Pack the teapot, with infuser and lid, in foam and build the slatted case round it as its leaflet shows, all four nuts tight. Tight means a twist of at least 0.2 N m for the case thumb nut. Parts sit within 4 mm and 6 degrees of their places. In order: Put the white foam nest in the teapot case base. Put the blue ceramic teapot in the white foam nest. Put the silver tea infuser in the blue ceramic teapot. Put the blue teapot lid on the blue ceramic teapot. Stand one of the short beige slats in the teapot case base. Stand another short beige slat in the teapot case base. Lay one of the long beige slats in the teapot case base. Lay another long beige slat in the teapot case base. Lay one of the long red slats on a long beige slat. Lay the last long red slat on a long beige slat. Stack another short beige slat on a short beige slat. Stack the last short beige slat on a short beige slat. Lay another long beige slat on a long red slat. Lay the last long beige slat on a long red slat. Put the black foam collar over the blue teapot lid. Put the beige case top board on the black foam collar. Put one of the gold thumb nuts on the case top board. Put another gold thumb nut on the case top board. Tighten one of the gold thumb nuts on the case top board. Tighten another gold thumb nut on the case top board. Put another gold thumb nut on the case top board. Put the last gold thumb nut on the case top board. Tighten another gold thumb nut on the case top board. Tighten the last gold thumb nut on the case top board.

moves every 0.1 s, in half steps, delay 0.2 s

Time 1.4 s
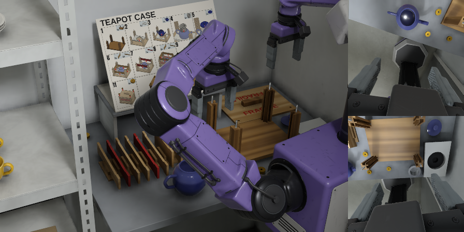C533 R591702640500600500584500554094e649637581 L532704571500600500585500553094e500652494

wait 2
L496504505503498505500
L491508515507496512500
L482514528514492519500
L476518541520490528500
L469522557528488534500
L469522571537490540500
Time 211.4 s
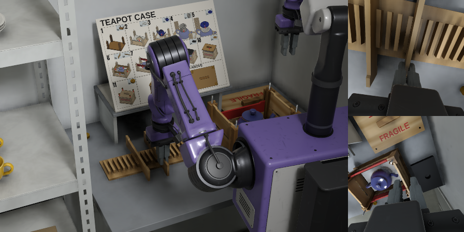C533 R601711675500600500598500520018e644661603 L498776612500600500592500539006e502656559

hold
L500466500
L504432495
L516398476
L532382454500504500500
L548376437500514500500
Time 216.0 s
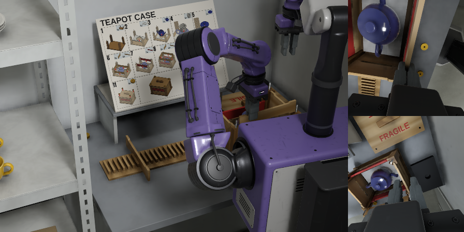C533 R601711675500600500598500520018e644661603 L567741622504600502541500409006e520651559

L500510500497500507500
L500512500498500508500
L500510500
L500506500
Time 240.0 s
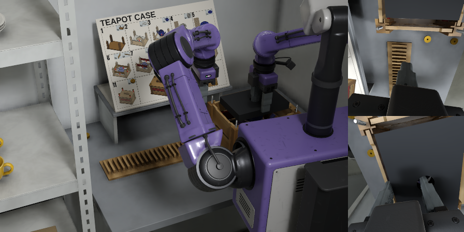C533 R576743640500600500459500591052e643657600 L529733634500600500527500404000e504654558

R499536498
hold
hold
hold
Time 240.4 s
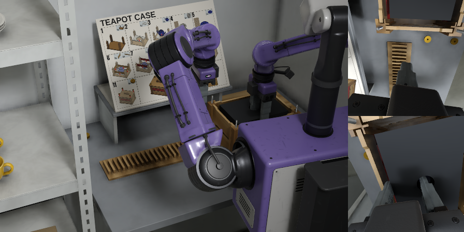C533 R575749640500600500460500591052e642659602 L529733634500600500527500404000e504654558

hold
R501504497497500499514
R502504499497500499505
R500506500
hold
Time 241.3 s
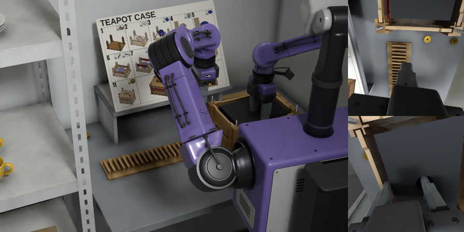C533 R576749639500600500460500591057e642659602 L529733633500600500527500404000e504654557

R521394546500500500483 L535498386
R537406574 L538498372
R547428598 L538500372e483456421
R553452618500498500500 L533500390
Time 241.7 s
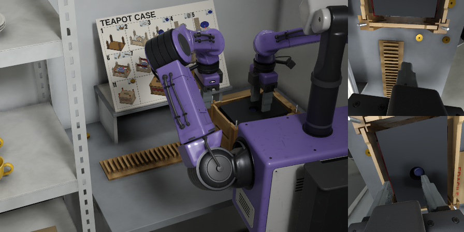C533 R577736644500600500459500591042e645657600 L533733621500600501527501404000e502647547

R556468628 L525502411
R554488629 L514500444
R554508624 L509500469
R545528606
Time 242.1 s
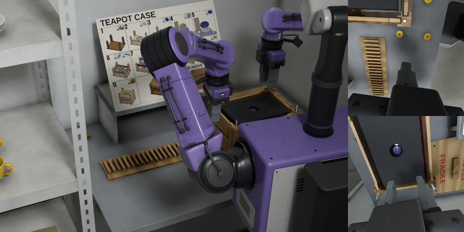C533 R585728661500600499459501591040e644662604 L537733604499600501527501404000e500642538

R533542583
R520536551
R510524527
R504508510 L499500498
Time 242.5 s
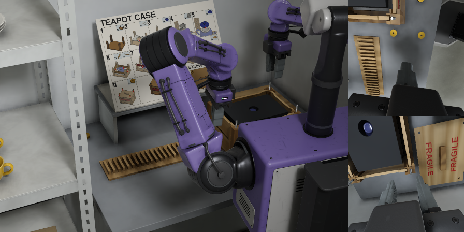C533 R591731676500600499459501591040e641670608 L538733602500600500527500404000e500641537

hold
hold
hold
hold
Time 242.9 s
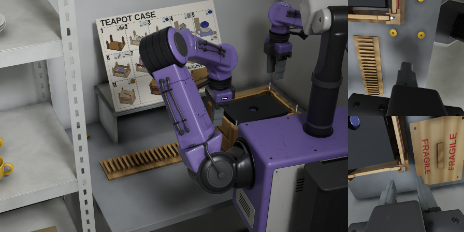C533 R593734679500600500459500591040e639673609 L538733602500600500527500404000e500641537

Re493494497
R499500498e482484490
Re472476485
Re465474482
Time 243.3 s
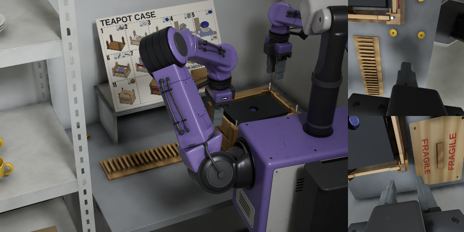C533 R593734680500600500459500591040e639672609 L538733602500600500527500404000e500641537

Re462476481
Re462478481
R501498502
hold
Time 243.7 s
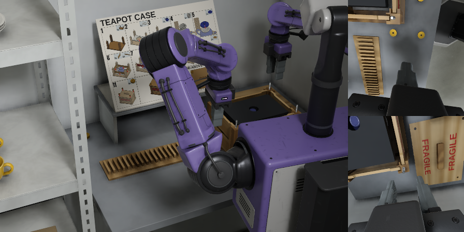C533 R592734679500600499459501591040e633668606 L538734602500600500527500404000e500642537

hold
hold
hold
B502500500
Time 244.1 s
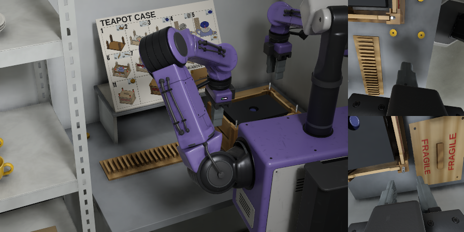C533 R593734680500600500459500591040e631667605 L538733602500600500527500404000e500641537

B512500500
B527500500
B543500501
B553500501
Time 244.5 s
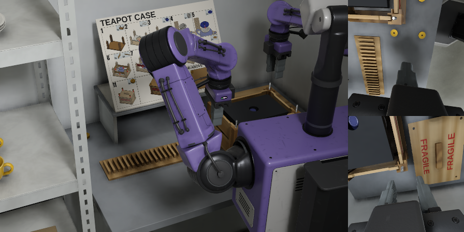C533 R592733683500600500459500591040e630667610 L537733605499600501527501404000e499641541

B557500501
B554500500
B544500500
B529500500
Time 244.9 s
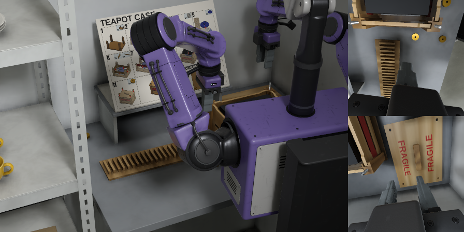C533 R585734703500600499459501591040e625667625 L531734625500600500527500404000e494641557

hold
hold
hold
hold
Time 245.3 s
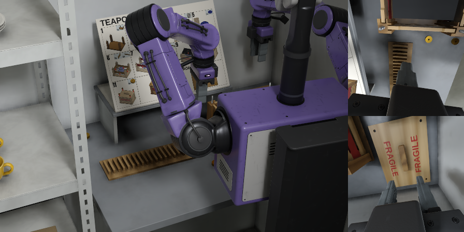C533 R583734712500600499459501591040e622667638 L528734634500600500527500404000e490641569

hold
hold
hold
hold
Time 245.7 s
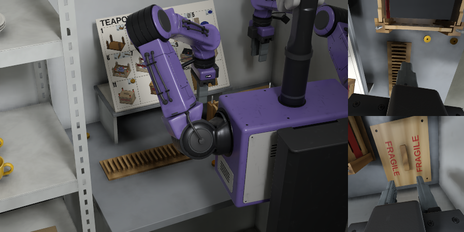C533 R583734712500600500459501591040e622667638 L528734634500600500527500404000e490641569

R501532494
R501570497
R499614498
R499630498
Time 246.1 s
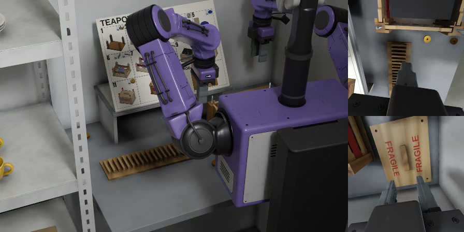C533 R583735711500600500459500591040e622667638 L529733633500600500527500404000e490641569

R498624497
R497602495
R498568497
hold
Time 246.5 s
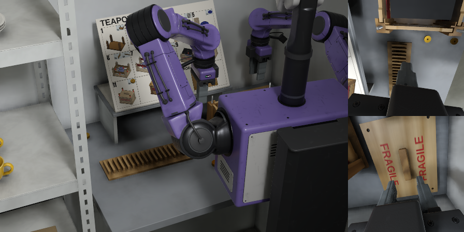C533 R583756711500600499459501591040e621674641 L529733634500600500527500404000e490641569

hold
hold
hold
hold
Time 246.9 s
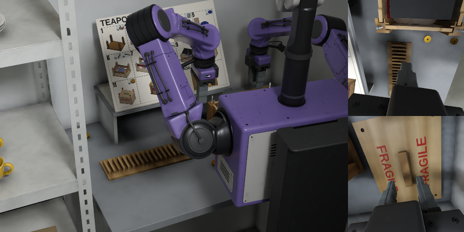C533 R582761711500600500459501591040e620676641 L529733634500600500527500404000e490641569

R498532501
R498564501
R497588499
R497590499
R496578498
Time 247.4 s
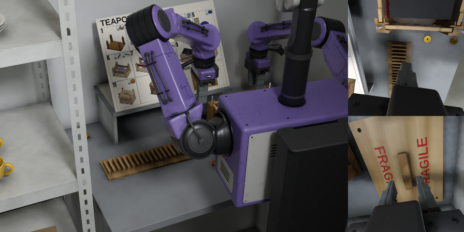C533 R582768711500600500459501591040e619680643 L529733634500600500527500404000e490641569

R498562497503500501500
R500542496
R501524497
hold
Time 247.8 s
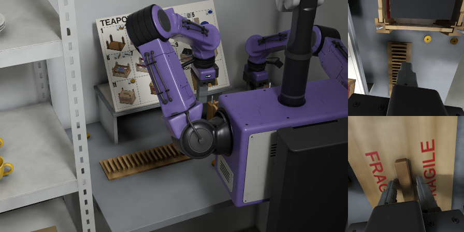C533 R582779711500600500458500591040e618686644 L529733634500600500527500404000e490641569

hold
R500502500
R500500500500500500460
hold
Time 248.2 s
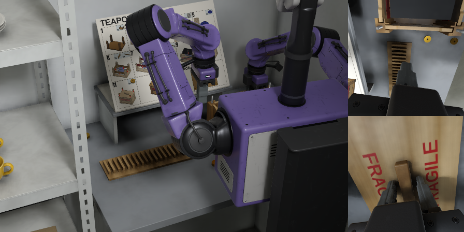C533 R582780711500600500458500591040e618687644 L529733634500600500527500404000e490641569

hold
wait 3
R505468504
R510434505
R513394506
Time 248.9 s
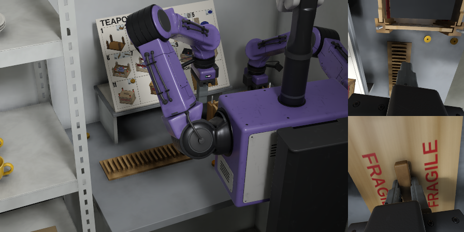C533 R582780711500600500458500591022e618686644 L529733634500600500527500404000e490641569

R515368502
R513356499
R512350497
R510350494
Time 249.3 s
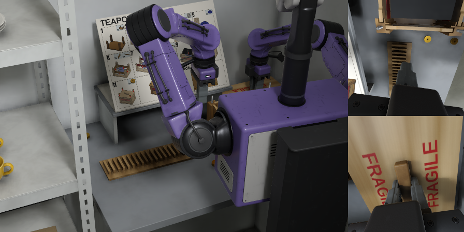C533 R584765711500600501458499591022e621676642 L529734634500600500527500404000e490641569

R510350486
R517360466
R528374443
R539406412
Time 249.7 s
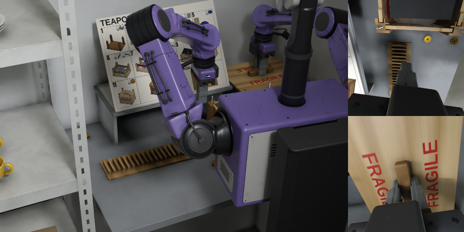C533 R585743711500600501459499591022e625665637 L529734634500600500527500404000e490641569

R552438387
R560468370
R561484363
R550494361
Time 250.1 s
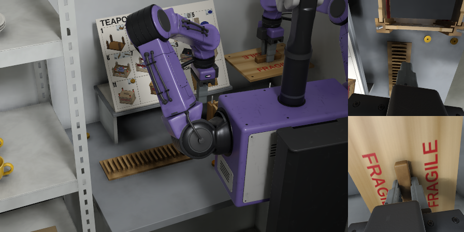C533 R591729698500600501459499591022e634649625 L528734634500600500527500404000e490641569

R531498361
R493500368
R453502376
R420504387
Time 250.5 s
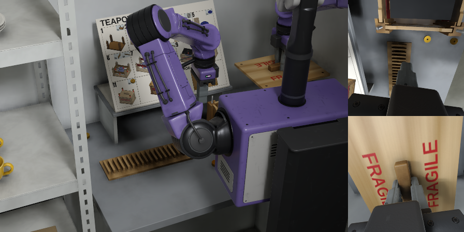C533 R599728677500600501459499591022e643639610 L529733634500600500527500404000e490641569

R398506394497500499500
R389510402
R390516411
R407528426
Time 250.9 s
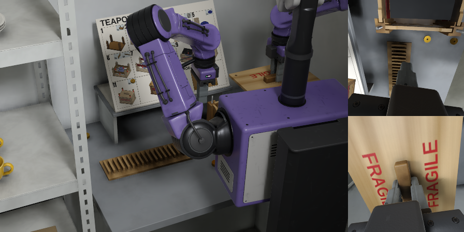C533 R587728660500600501459499591022e637635603 L529733634500600500527500404000e490641569

R429540443
R456534464
R478522480
hold
